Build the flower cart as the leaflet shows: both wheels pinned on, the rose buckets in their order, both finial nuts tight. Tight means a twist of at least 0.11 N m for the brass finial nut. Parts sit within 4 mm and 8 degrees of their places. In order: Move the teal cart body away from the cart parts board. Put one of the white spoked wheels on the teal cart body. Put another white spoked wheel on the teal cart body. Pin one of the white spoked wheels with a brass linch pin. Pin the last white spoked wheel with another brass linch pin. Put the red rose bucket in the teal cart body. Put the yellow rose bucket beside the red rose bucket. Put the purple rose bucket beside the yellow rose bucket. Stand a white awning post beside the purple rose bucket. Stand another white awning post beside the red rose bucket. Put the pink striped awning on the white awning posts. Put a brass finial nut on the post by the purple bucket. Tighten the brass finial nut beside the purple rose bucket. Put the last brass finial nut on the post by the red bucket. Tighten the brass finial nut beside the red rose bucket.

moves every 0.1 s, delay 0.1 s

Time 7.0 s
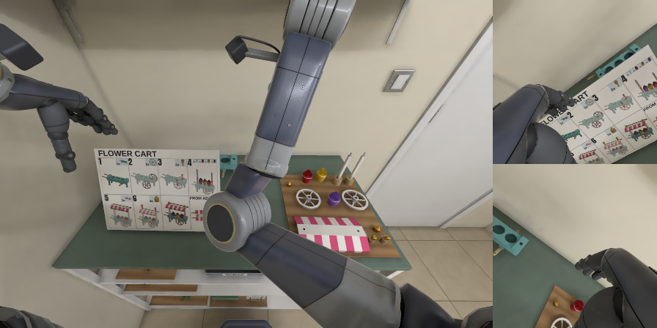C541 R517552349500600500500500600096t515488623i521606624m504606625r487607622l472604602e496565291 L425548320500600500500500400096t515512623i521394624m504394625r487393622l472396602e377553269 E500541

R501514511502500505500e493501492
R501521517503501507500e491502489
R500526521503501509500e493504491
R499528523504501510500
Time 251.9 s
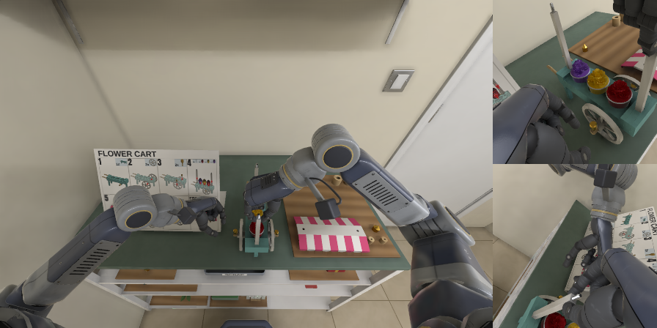C541 R507595308498600499400498504000t515538624i516558625m507545563r490543556l478542550e597585296 L479617315536591482456500410014t515474624i515432626m507456574r490460566l478460559e389606263 E500541

R500502499
hold
R500502499
R500503499
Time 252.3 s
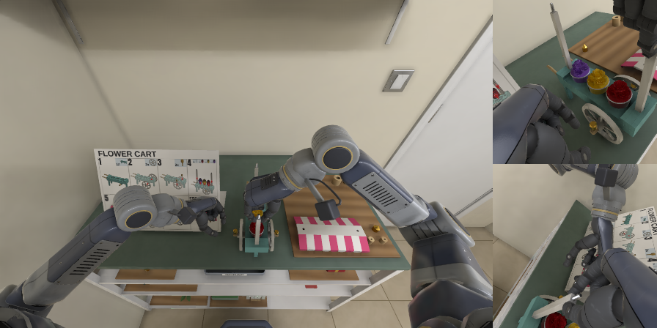C541 R507595308498600499400498504000t515538624i516558625m507545563r490543556l478542550e597586296 L479617315536591482456500410014t515474624i515432626m507456574r490460566l478460559e389606263 E500541

hold
hold
hold
hold
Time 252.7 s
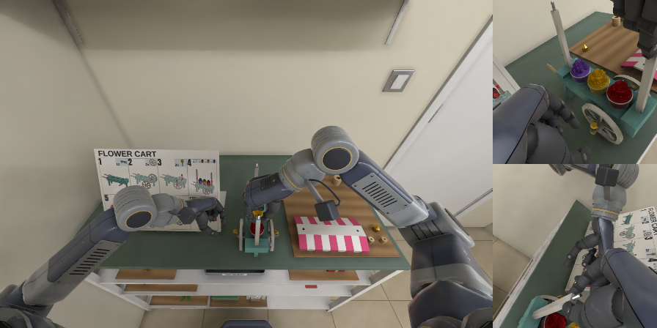C541 R507595308498600499400498504000t515538624i516558625m507545563r490543556l478542550e597586296 L479617315536591482456500410014t515474624i515432626m507456574r490460566l478460559e389606263 E500541

Rt501510496i501491497
R501501500t501505499i501496499
R501500500t500499500i500501500
Rt500498500i500502500
R500500499t500497500i499503500
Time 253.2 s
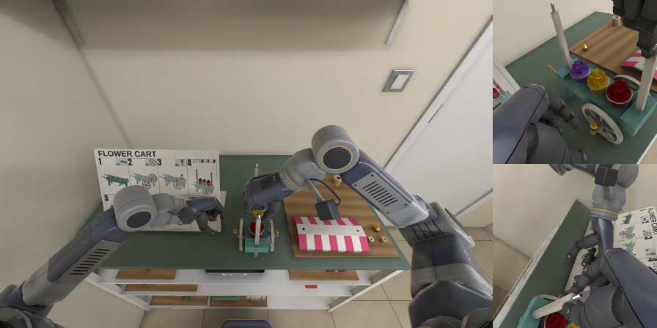C541 R507595308498600499400498504001t515536625i516560625m507545563r490543556l478542550e597586296 L479617315536591482456500410014t515474624i515432626m507456574r490460566l478460559e389606263 E500541

Rt500496500i499503500
R500499499t500489500i499509500m500500502r500498502l500499501
Ri500507500m500499506r500498506l501498505
Ri500505500m500499504r500500505l500498504
